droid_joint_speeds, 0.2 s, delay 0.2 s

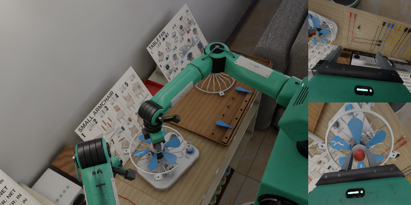R joints 92 15 -90 92 -88 90 -151, 572 22 209, 0 0 -100, -74 67 0, 44. L joints 107 56 -76 100 105 -115 49, 537 335 428, 0 0 -100, 0 100 0, 110. Torso joints 603. Base. Camera 140 598 1322, 37 -53 -76, -87 -47 -10

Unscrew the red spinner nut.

[0.01, -0.02, -0.01, -0.02, 0.01, 0.02, 1.92, 0.60, 0.00, 0.00, 0.00, 0.00, 0.00, 0.00, 0.00, 0.00, 0.000, 0.000, 0.000, 0.00]
